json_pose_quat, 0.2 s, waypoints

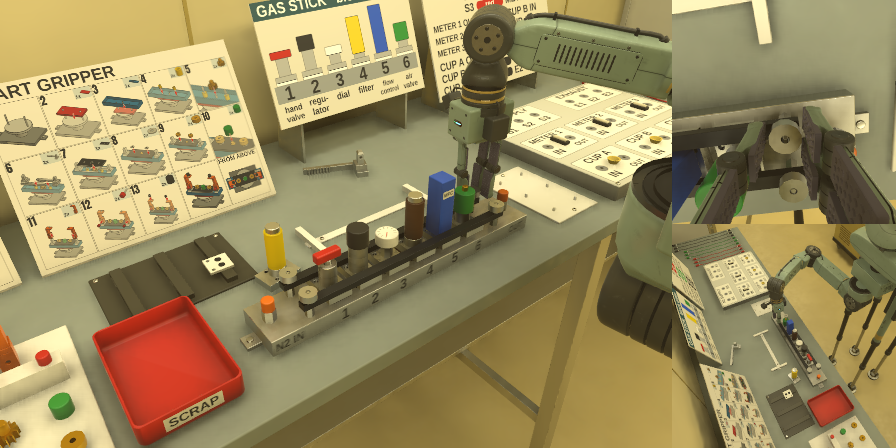R 616 -168 75, 0 0 -100, -16 -99 0, 28. Base. Camera 96 460 526, 69 -47 -55, -58 -81 -4
{"arm": {"position": [0.616, -0.168, 0.075], "rotation": [0.001, -0.997, 0.079, 0.000], "gripper": 0.028}, "base": [0.000, 0.000, 0.000]}

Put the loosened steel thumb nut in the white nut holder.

{"arm": {"position": [0.616, -0.169, 0.076], "rotation": [0.001, -0.945, 0.326, 0.000]}}
